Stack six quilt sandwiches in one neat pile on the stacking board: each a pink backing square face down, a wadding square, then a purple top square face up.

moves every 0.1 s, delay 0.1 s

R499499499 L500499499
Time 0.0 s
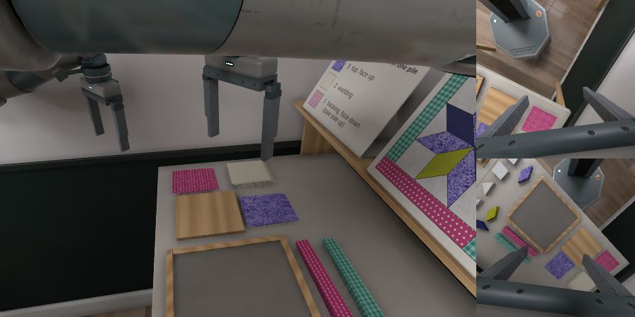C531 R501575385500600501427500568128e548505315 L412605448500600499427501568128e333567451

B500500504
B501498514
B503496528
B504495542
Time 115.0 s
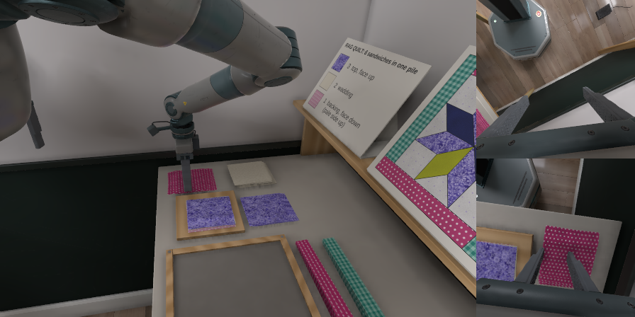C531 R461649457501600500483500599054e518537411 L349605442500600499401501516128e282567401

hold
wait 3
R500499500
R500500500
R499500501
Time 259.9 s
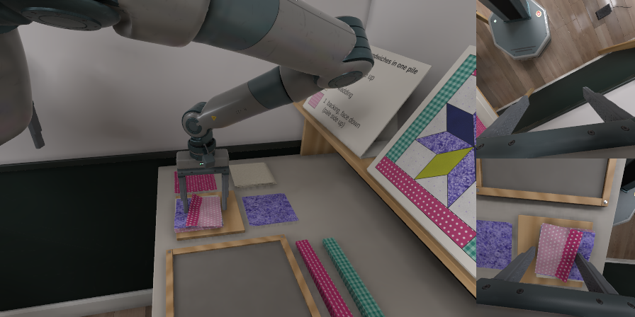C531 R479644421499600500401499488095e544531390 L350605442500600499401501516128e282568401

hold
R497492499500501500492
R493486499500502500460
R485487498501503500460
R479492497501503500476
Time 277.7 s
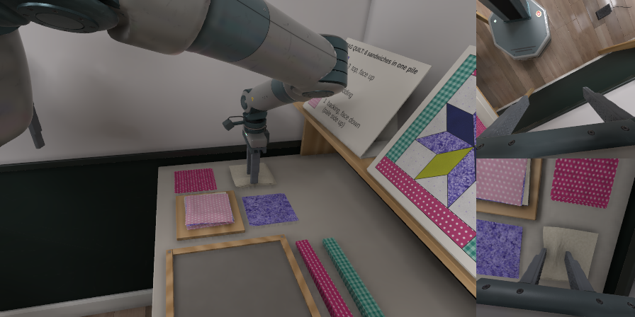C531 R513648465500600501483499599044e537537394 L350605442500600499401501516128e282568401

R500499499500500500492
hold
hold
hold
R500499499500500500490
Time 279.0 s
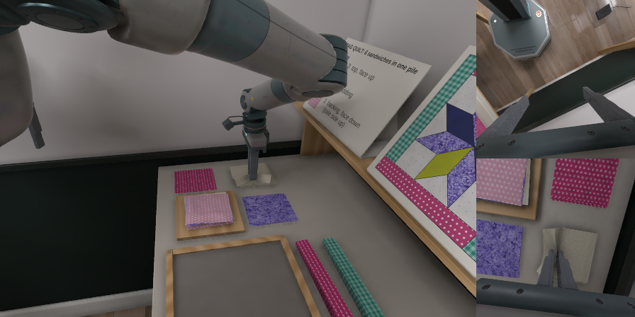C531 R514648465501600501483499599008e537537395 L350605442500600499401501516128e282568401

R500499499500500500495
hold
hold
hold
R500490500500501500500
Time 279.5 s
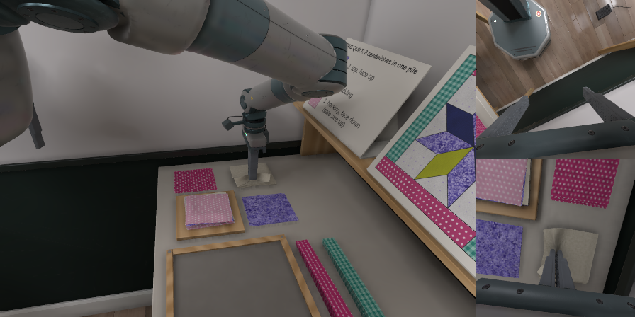C531 R514648465501600501483499598004e537537395 L350605442500600499401501516128e282568401

R500480501
R499469502
R498463503
R498458505499500500500
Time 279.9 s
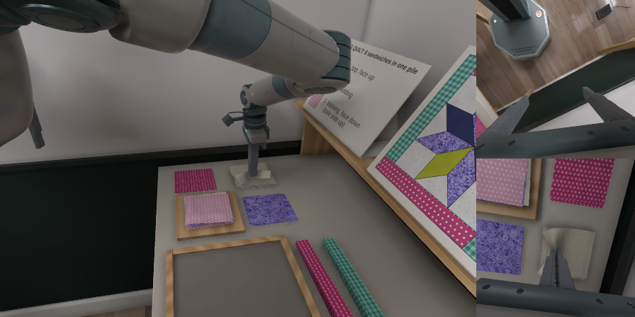C531 R513642466501600501484499599004e539533394 L350605442500600499401501516128e282568401

R498455507
R498456509
R497458510
R498462510
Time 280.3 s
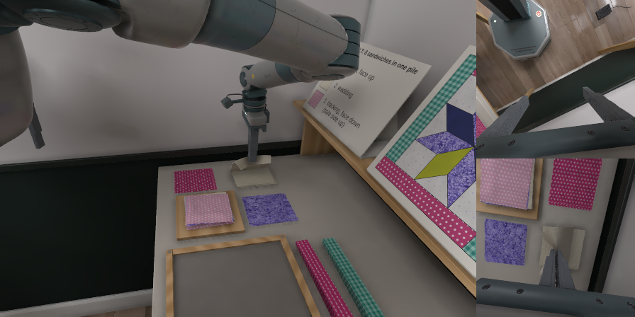C531 R513629468501600501484500599004e541527395 L350605442500600499401501516128e282568401

R498466509
R499476506
hold
hold
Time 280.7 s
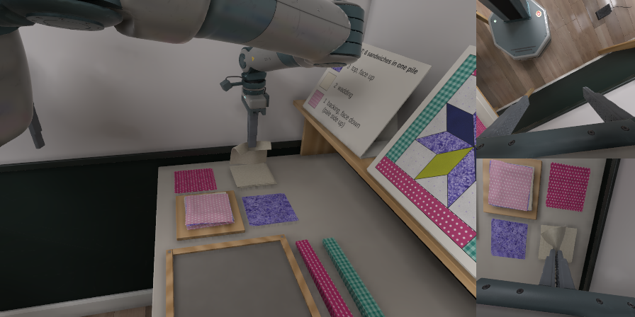C531 R512619471501600500483500599004e542523396 L350605442500600499401501516128e282568401

hold
hold
hold
hold
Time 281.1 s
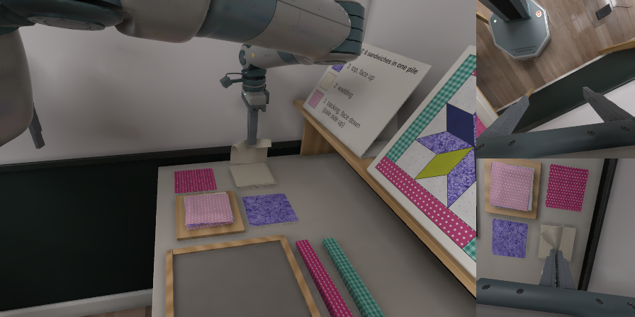C531 R512618472501600500483500599004e542523396 L350605442500600499401501516128e282568401

hold
hold
hold
hold
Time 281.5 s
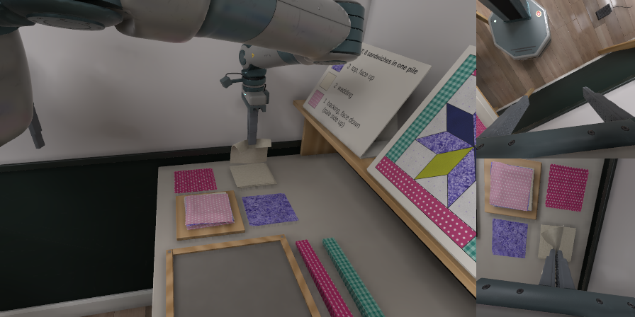C531 R512618472501600500483500599004e542523396 L350605442500600499401501516128e282568401

hold
R493497492500501500500
R486495484
R478495476500502500500
R474495472500502500500
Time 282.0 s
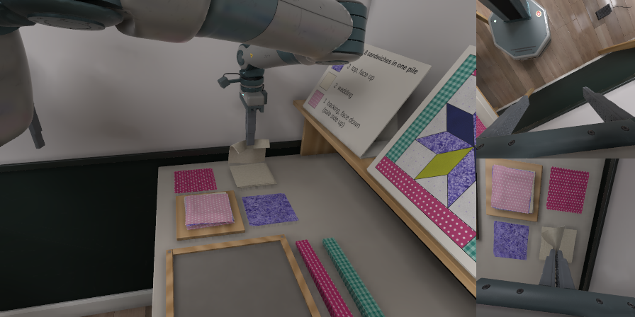C531 R509618468501600500485500599004e543523395 L350605442500600499401501516128e282568401

R471495468500502500500
R469495466500502501500
R466497464
R464499462
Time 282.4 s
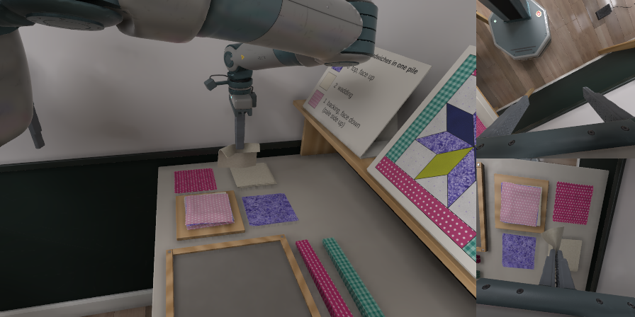C531 R500616458501600501487499599004e546523391 L350605442500600499401501516128e282568401

R462500461499501500500e502502496
R461500459
R460501458
R460503459
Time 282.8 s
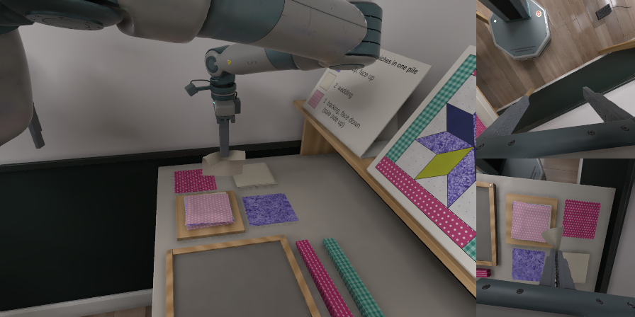C531 R488617446501600501487499599004e547524389 L350604442500600499401501516128e282568401

R467506465
R475510473
R485516482
R492522488
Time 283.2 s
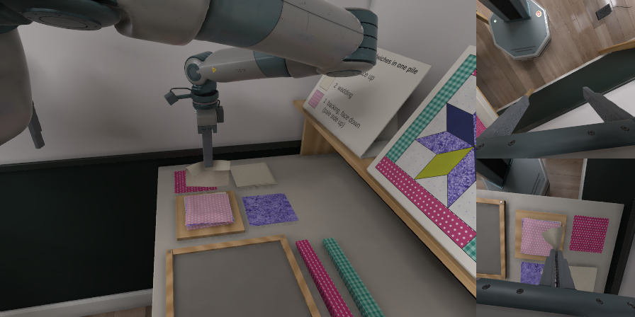C531 R479620437501600500487500599004e546527389 L349605442500600499401501516128e282568401

R497521489
R500517486
R502514479
R504513474
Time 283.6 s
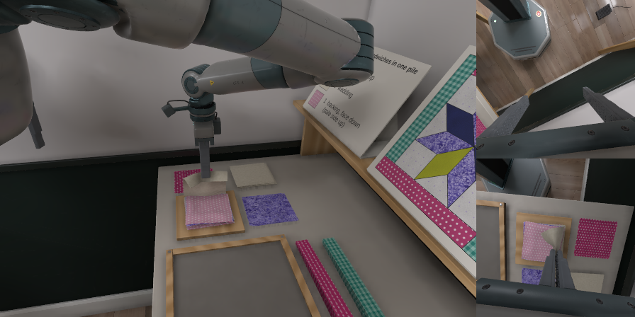C531 R479626433501600500487500599004e545531388 L350605442500600499401501516128e282568401

R504515473499500500500
R504517475497500500500
R502521476495500500500e499508498
R502525476494500499500
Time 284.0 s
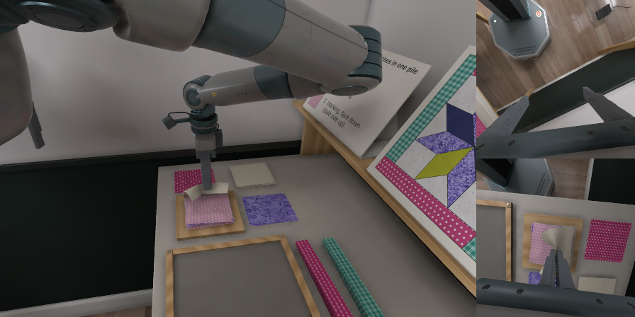C531 R480631425501600498487502599004e547533384 L350604442500600499401501516128e282568401

R501526480494501499500
R501524484
R501521490498500500500
R500519492501500500500
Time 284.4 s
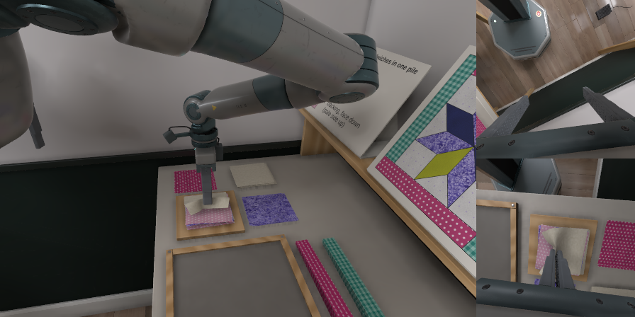C531 R480639419502600493488507599004e546537384 L349605442500600499401501516128e282568402

R500515495504500500500
R500510498506500501500
R500505499505500501500
hold
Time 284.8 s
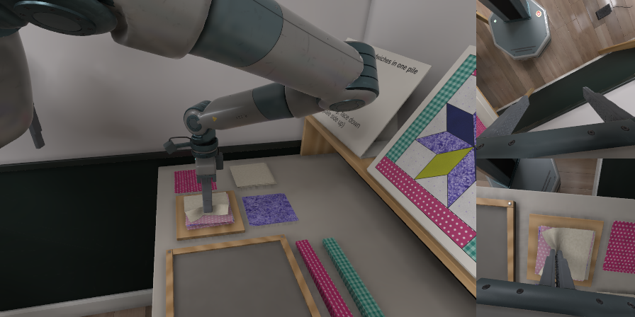C531 R481644418501600497488503599004e546539381 L350605442500600499401501516128e282568402

R499500500502500500500
hold
hold
R500499499
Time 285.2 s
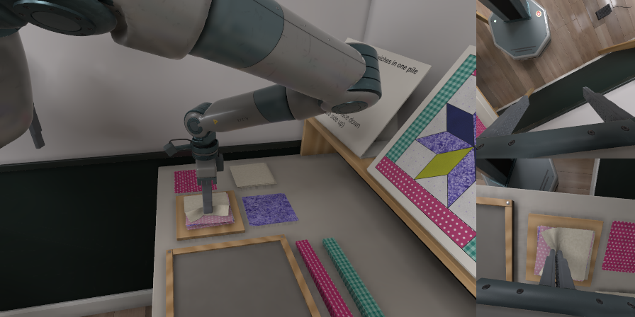C531 R480644419501600499488501599004e546539381 L350605442500600499401501516128e282568402

hold
R500499499501500500500
R500499499502500500500
hold
hold
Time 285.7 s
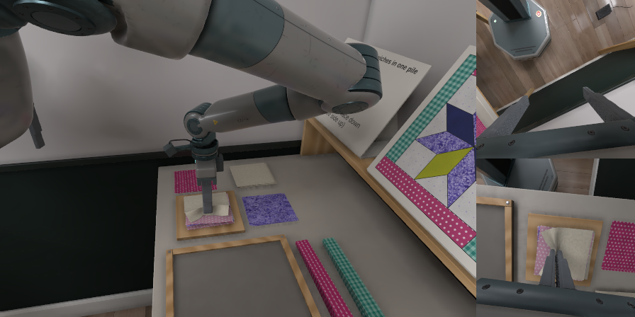C531 R480644419501600500487500599004e547539380 L350605442500600499401501516128e282568402

hold
R500499499
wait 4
R500500499
hold
R500501499
hold
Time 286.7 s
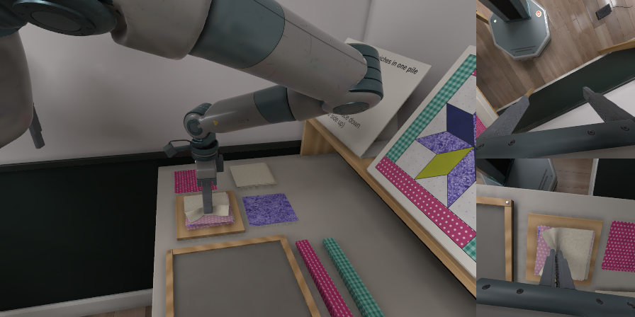C531 R481644419501600501487499599004e547539380 L350605442500600499401501516128e282568402

R500501499
hold
hold
R500500499
hold
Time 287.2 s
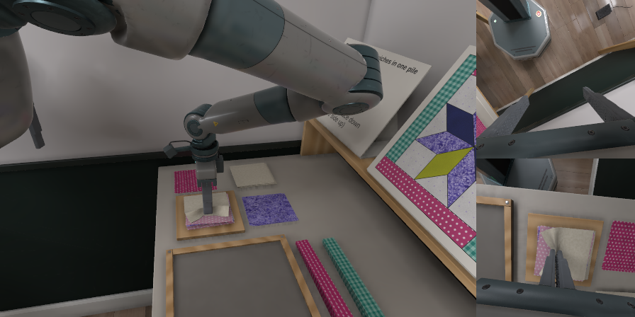C531 R481644419501600501487499599004e547540380 L350605442500600499401501516128e282568402

R500501499
hold
hold
hold
R500499499
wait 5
R500500499500500500514
R500500498500500500506
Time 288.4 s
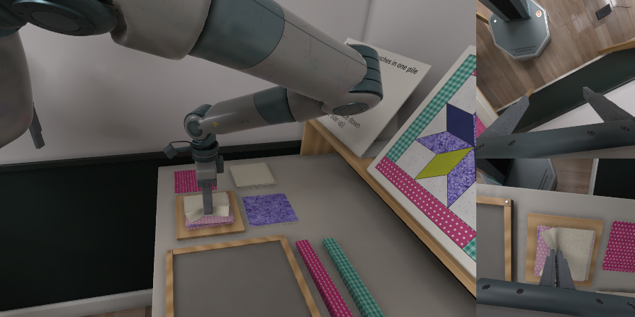C531 R481644419501600501487499599012e547540380 L350605442500600499401501516128e282568402

R500500497
hold
R500500496500500500503
R500500496500500500507
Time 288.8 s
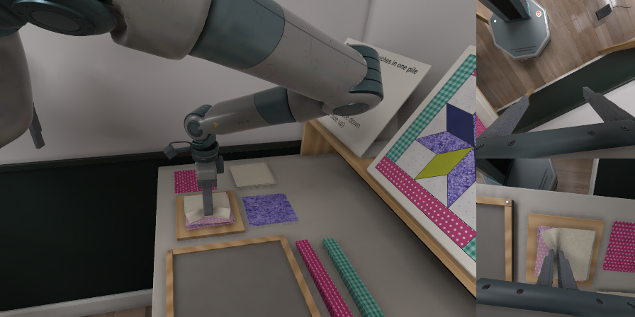C531 R481645418501600501487499599009e547540379 L350605442500600499401501516128e282568402

hold
R500499497500500500504
R500499497
R500499497500500500504
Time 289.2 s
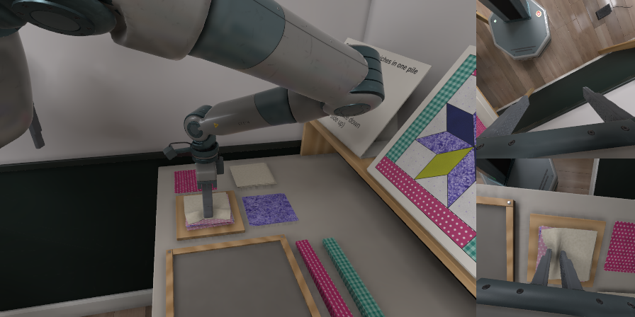C531 R481644417501600501487500599020e547540379 L350605442500600499401501516128e282568402

hold
R501499497500500500503
R501500497
R500500497500500500504
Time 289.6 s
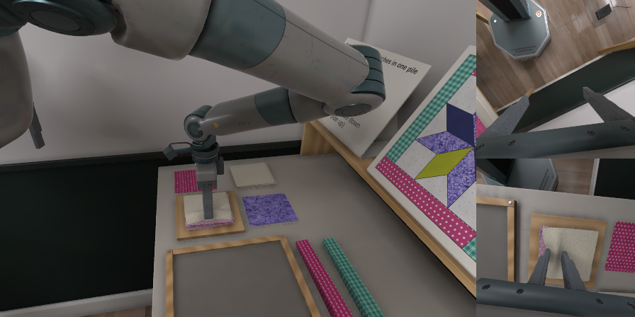C531 R481644417501600501487500599027e548540378 L350605442500600499401501516128e282568402

R500500497
R500500497
R500500497
hold
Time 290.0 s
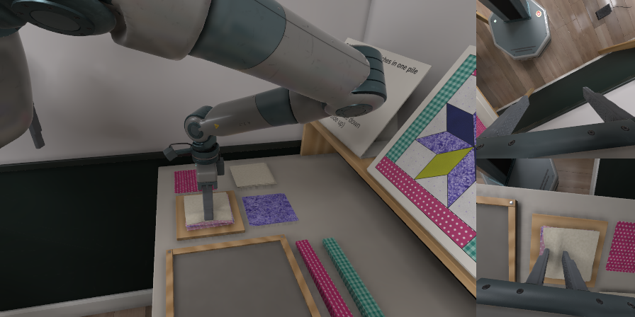C531 R481645416501600501487500599031e548540378 L350605442500600499401501516128e282568402

hold
R500499499500500500505
hold
hold
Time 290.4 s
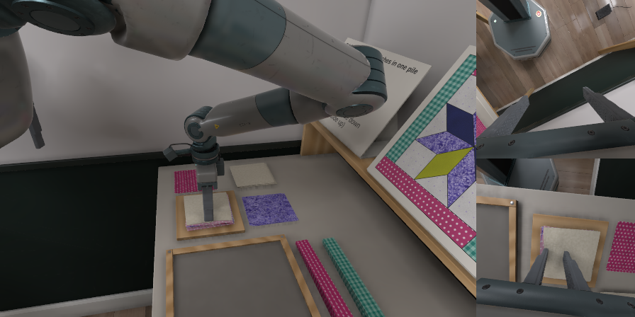C531 R481644416501600500487500599036e548540378 L350605442500600499401501516128e282568402

R499500499500500500496
hold
hold
R500499499
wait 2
R500500499501500500504
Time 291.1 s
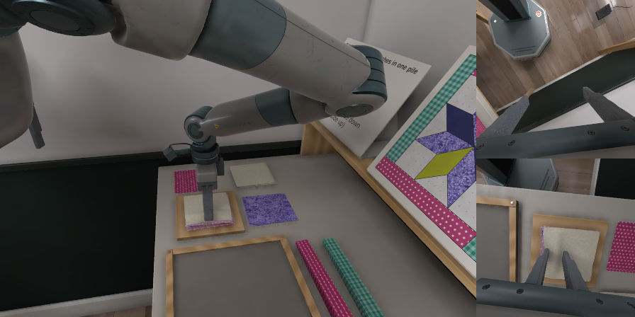C531 R481644416501600500487500599032e548540378 L350605442500600499401501516128e282568402

R500500499501500500506
R500500498
hold
hold
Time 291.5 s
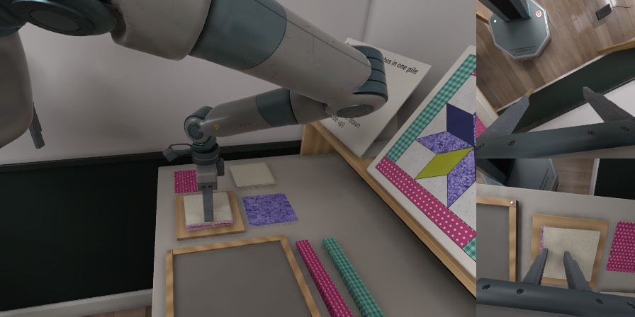C531 R481644415501600501487499599038e548540378 L350605442500600499401501516128e282568402

hold
hold
R506490499500500500516
R513481499
R527477502500499500500
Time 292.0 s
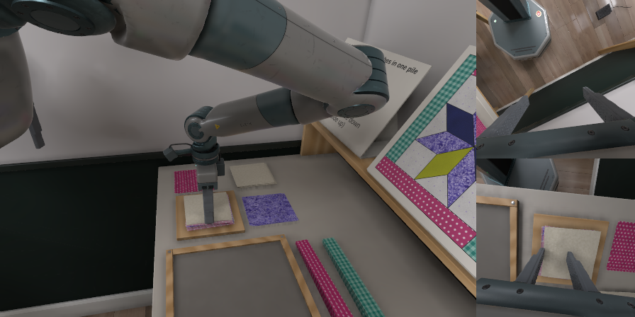C531 R482642415501600501487499599054e549538377 L350605442500600499401501516128e282568402

R540481504499499501500
R552490505
R560498506
R563505506
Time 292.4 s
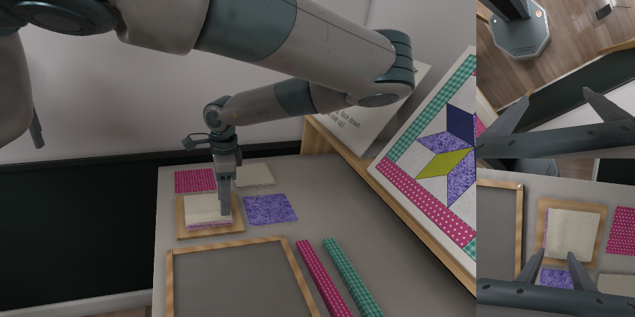C531 R497638417500600500486500599054e556531369 L350604442500600499401501516128e282568402

R564508507e513484480
R563512507
R560516507
R546521505
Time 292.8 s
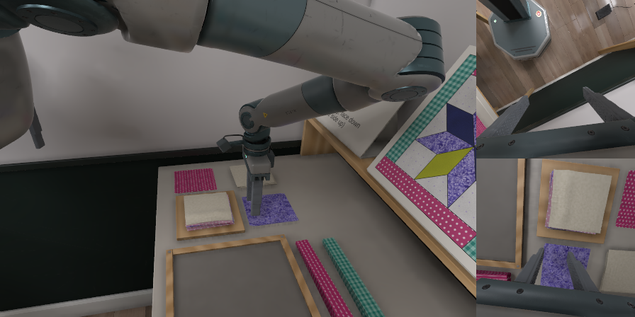C531 R516642420500600500486500599054e559527363 L350605442500600499401501516128e282569402

R531524503
R515519501
R506511500
hold
